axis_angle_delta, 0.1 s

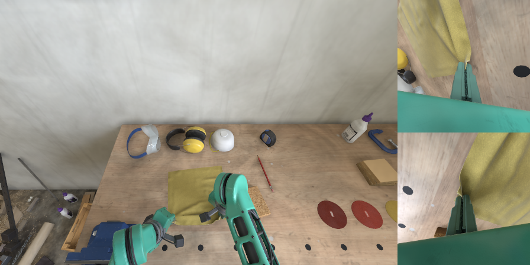R 470 -86 883, 0 0 -100, 71 71 0, 2. L 457 94 890, 47 -27 -84, -68 49 -54, 2. Base. Head 0 50. Camera 277 0 1585, 65 0 -76, 0 -100 0

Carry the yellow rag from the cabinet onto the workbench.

right position: 0.0 0.0 0.0; rotation: -0.61 0.70 0.37 0.1; gripper: 0.0
left position: 0.0 0.1 0.0; rotation: -0.01 -1.00 0.01 0.3; gripper: 0.0
